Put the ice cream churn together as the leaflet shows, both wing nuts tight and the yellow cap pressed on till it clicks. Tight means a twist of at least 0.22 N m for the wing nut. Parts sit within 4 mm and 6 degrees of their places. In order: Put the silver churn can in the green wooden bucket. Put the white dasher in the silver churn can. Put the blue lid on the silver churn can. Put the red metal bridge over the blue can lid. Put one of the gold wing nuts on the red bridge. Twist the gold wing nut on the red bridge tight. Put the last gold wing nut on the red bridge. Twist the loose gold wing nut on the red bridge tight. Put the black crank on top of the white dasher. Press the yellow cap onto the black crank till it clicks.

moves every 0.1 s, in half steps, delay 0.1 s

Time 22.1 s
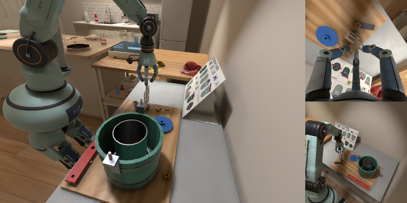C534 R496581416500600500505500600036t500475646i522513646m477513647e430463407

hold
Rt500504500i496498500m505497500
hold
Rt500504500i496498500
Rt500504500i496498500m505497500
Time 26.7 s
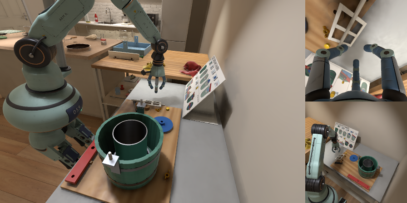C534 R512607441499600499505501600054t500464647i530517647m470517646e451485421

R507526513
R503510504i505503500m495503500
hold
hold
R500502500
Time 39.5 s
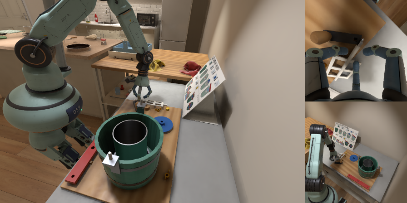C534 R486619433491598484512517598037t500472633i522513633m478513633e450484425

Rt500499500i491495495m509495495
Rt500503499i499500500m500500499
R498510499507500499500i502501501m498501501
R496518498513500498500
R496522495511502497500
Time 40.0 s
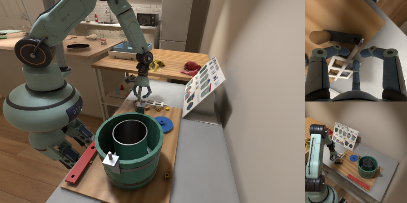C534 R486620433491599486512515598029t500475633i518511632m482511631e450484424

R496522495
R499516497
hold
hold
Rt500505500i496498500m504498500
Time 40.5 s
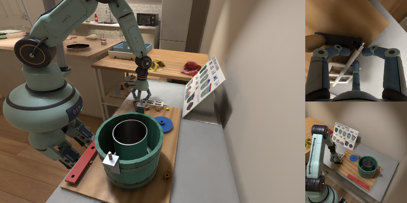C534 R486624432492599490513511599031t500476633i521512633m480512632e452486423

hold
Ri496498500m504498500
Rt500504500i496497500m504497500
Ri496497500m504497500
Rt500504500i496497500m504497500
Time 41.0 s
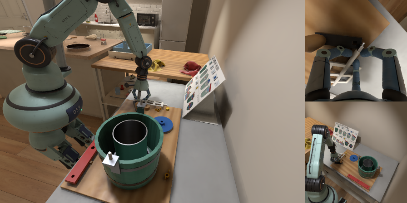C534 R486624432492599490513511599019t500482633i515509633m485509633e452486423

Rt500499500i498499500m505497500
Ri500501500m505497500
Rm505497499
Rm505497499
Rm505497499
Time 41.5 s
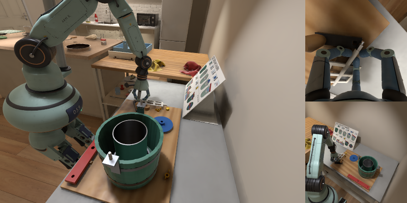C534 R486624432492599490513511599015t500481633i514509633m490506633e452486423

Rm505497499
R500498500m505496499
R500492500t500503499i498498499m502498498
R503486499503500499500t500505497i495496497m504497496
R503482499504500497500t500506497i494496496m504496495
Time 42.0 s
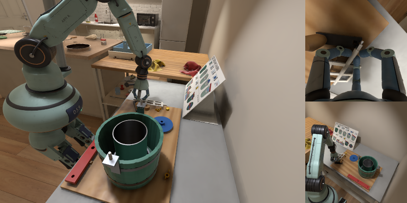C534 R486623432492599491513510599013t500481633i514508633m494505633e451485423

R503480499t500506497i495497497m505495496
R504478500503500499500m504495496
R506474501504500497500
R507470499505500496500
R510466498505500496500
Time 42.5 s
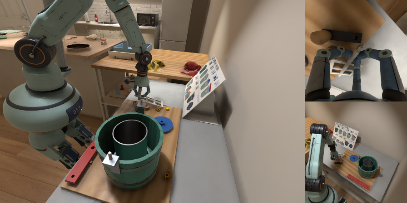C534 R488616432495600494513506599008t500482633i509506630m495506632e447480420

R512466499504500497500i500499500
R514464498504500497500
R517464498505500496500
R517464498505500496500
R517466498504500497500
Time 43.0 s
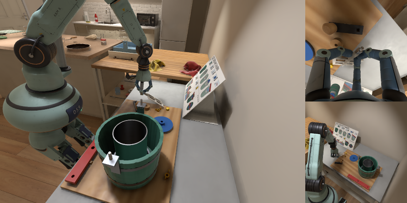C534 R491607432498600498513502599008t500482633i510506630m496506632e443475418

R518470500504500497500
R511482501t500505497m502494497
hold
hold
hold
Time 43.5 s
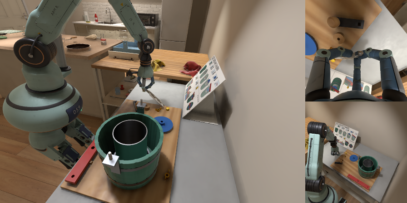C534 R494602432500600500513500599008t500483633i510506630m496506632e441473416

R512488499
R522478496
R525474495i498498499m501494497
R527474496
R529474497
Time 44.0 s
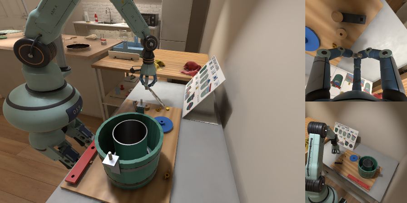C534 R498598431500600500513500599008t500483633i510506630m496506632e441472415

R530476498
R531476496
R532478494
R534480495
R536482496
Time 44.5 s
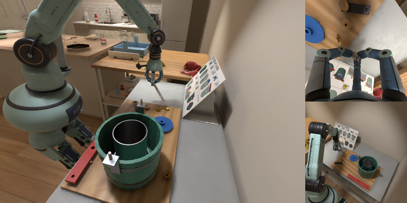C534 R507591430500600500513500599007t500483632i510505630m496506632e442473415

R536484496
R536484496
R536486496
R537490494
R534492495t500505497m501493498
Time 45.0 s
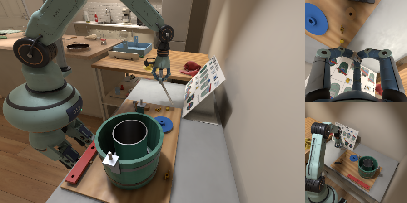C534 R517587429499600500513500599007t500483632i509505630m496506632e445476414

R531490496
R525482495499500497500
R518474496
R508468497
R501468498
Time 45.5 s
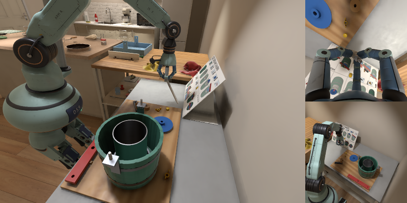C534 R523582428500600500513500599007t500483632i509505631m496506632e448479414

R498480499
hold
hold
R493478478501500503500
R485456454503502504500
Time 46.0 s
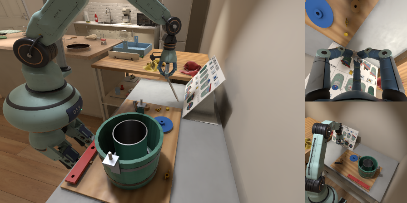C534 R523579428500600500513500599007t500483632i509505631m496506632e447478414

R478442430504506505500
R471442417507508508500
R467440411506510510500
R466442410505510512500
R466448410507510513500
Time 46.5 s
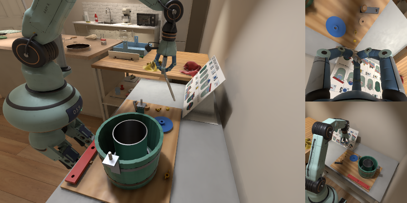C534 R515562405493600506521496598007t500483632i509505631m496506633e438469402

R466454408507510513500
R466458406505510512500
R467458404505508512500
R467456404505508512500
R467454404504510513500
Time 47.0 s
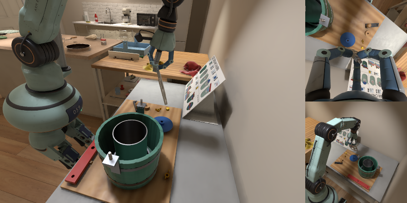C534 R506551382485598512529492595007t500483632i509505631m496505633e434467394

R466454406504510513500
R465460407504510513500
R463464406502510513500
R463468406502508513500
R458468404504508513500
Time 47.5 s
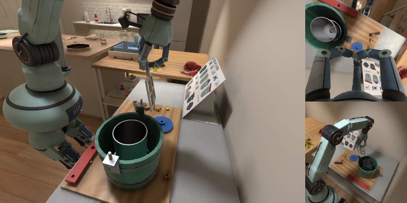C534 R496540357475595518539492592007t500483632i509505631m496505633e434469383

R455470405504508513500i498500499m501492496
R454478415503508511500
R457490430502506510500
R463506454501504507500
R473518475500502504500
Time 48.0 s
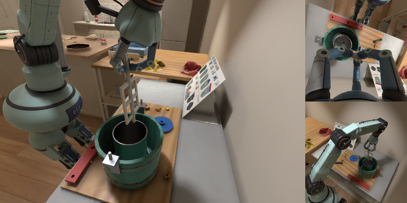C534 R485534334468592524546493589008t500483632i509506631m495505633e435474371

R485512490
hold
R500500500
hold
R502502501502500501500
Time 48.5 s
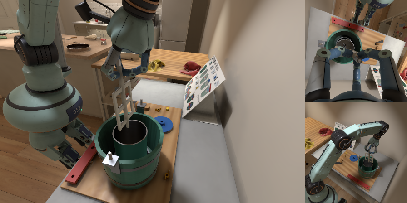C534 R482536332467591524546494588008t500483632i509506631m495505633e434474370

R506512497503500504500
R511522492506498505500
R514528491508496506500
R513528493508496506500
R510526494508496506500
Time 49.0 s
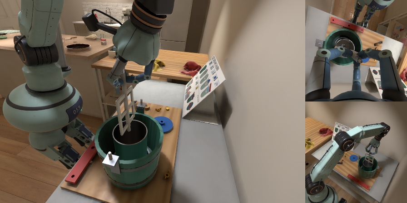C534 R484541331462588528545492589008t500483632i509506631m495505633e438479366

R509522496506498505500
hold
R503504499502498501500
hold
R500500500500500500500
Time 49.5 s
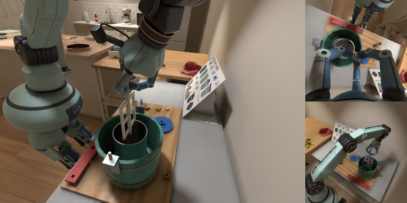C534 R485545330459586530543489589008t500483632i509506631m495505633e442485363

R500500500
R500510500
R501524498502500501500
R501540498
R501554498
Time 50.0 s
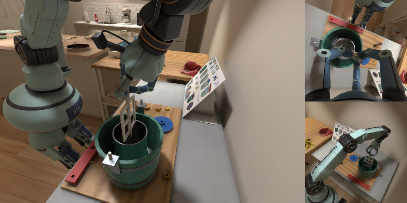C534 R486548330458586531544489589008t500483632i509506631m495505633e442486363

R500560500
R500564500
R499566497
R499568497
R500560500
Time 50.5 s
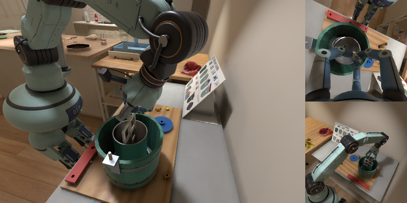C534 R485566330458585531544489589008t500483632i509506631m495505633e444490361

R499554502
R500544500
R500532500
R502526501t500505498i499498499m503493496
R502526501499500497500
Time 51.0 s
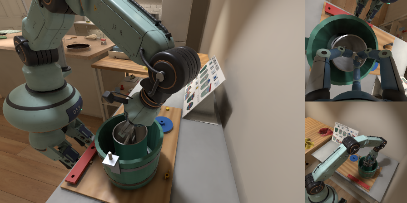C534 R485578330458585531544489589008t500483632i509506631m495505633e447494360

R502516501490500488500
R500506500481500476500
R499502502477500470500
R501500503477500470500
R501500503479500471500
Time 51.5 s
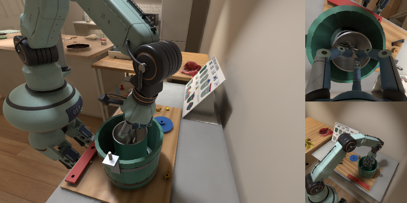C534 R486581330474595519542493590007t500483633i509505630m496506632e442485364

R499500502479500471500
R498500499477500470500
R500500500478500473500t500504498m502496498
R500500500488500485500t500501499i499500499m500498499
R500500500497500494500t500499500i501501500m499500500
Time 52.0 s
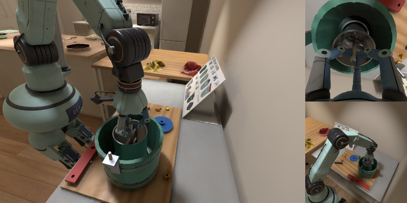C534 R487581330499600501541500591007t500482633i510504630m496506632e431471373

Rt500497500i503502500m497501500
Rt500497500m497501500
hold
Rt500500499m495502500
Rt500503499i502501501m493502500
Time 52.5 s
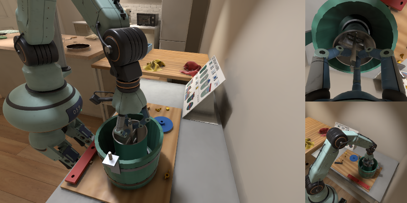C534 R487581330500600500541500591014t500479633i512506630m493507632e430470374

Rt500499500i506504502m489504501
Rt500494500i510506502m487505501
hold
hold
Ri502502500
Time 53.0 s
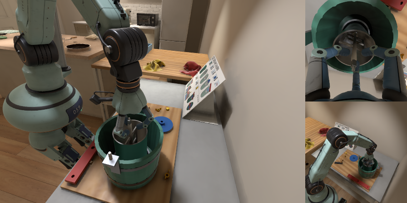C534 R487581330500600500541500591033t500475632i521512632m479512633e430470374

hold
hold
hold
hold
R500476500
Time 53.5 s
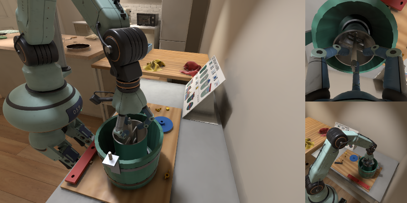C534 R487581330500600500541500591036t500474632i522513632m477513633e430470374

R500450500
R498436499
R500432500
R500440500
R500456500
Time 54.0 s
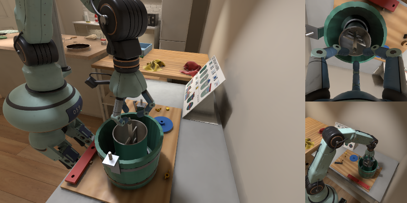C534 R487566330500600500541500591036t500474632i522513632m477513633e425465378

R501476498
hold
R500500500
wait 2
Rt500494506i506503506m494503506
Rt500478514i521512514m479512514
